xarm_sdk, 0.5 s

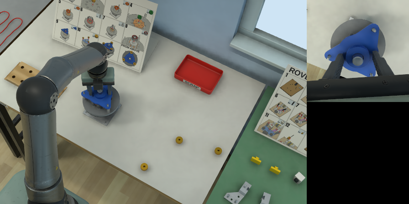R 479 114 952, 0 0 -100, 55 -83 0, 58. Base. Camera -184 -446 2303, 46 24 -86, 51 -86 3
arm.set_servo_cartesian([479.4, 114.4, 951.6, -180.0, 0.2, 33.6])
arm.set_gripper_position(451)
base.move(0.0, 0.0, 0.0)

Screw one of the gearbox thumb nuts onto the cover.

arm.set_servo_cartesian([454.7, 62.6, 986.6, -180.1, 0.1, 33.1])
base.move(0.0, 0.1, 0.0)
